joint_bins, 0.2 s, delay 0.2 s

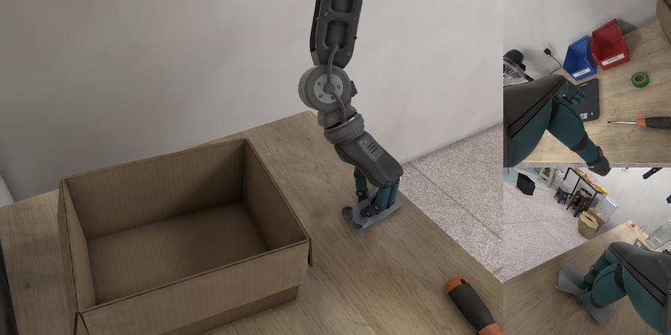R joints -65 107 8 103 -17 38 51, 309 -372 18, 0 12 -99, 4 99 12, 3, tips 15 32 126, 21 50 126, 4 50 126, -13 48 122. L joints 17 -6 -52 122 -21 -113 41, 385 -54 224, 0 0 -100, -100 0 0, 96, tips 15 12 123, 21 -106 124, 4 -106 125, -13 -107 122. Torso joints 410. Base. Camera 844 -250 554, -59 -43 -68, -62 78 5

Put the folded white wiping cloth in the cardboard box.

153 126 109 135 121 130 136 0 128 129 127 128 128 127 127 127 128 128 128 128 128 128 128 128 128 128 128 255 128 128 128 128 128 128 128 128 128 128 128 128 128 128 128 128
